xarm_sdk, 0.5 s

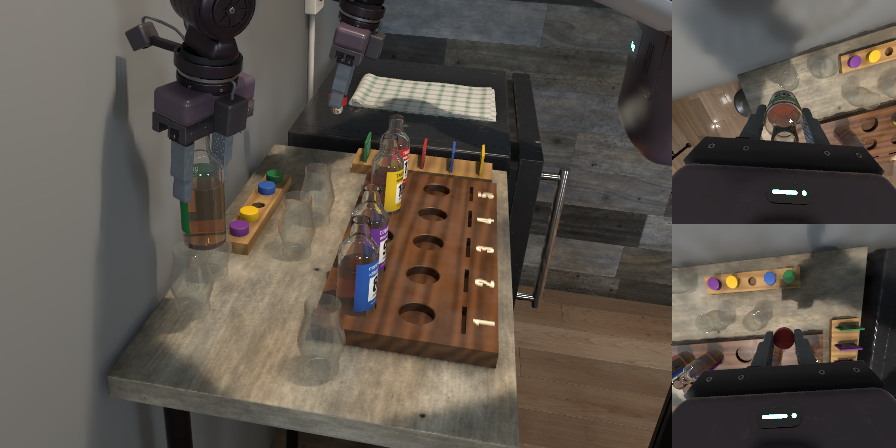R 540 -154 1053, 21 0 -98, 0 -100 0, 29. L 627 222 1066, 13 -5 -99, -36 -93 0, 50. Base. Camera 351 894 1414, 15 -86 -49, -98 -19 4
right.set_servo_cartesian([540.1, -153.7, 1053.1, -179.8, -12.1, -0.2])
right.set_gripper_position(222)
left.set_servo_cartesian([626.7, 221.9, 1066.1, 179.9, -8.0, -20.9])
left.set_gripper_position(386)
base.move(0.0, 0.0, 0.0)

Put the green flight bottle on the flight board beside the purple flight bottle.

right.set_servo_cartesian([465.0, -194.6, 1068.5, -179.9, -11.7, -0.2])
right.set_gripper_position(0)
left.set_servo_cartesian([608.4, 177.4, 1066.0, 179.9, -7.9, -41.2])
left.set_gripper_position(309)
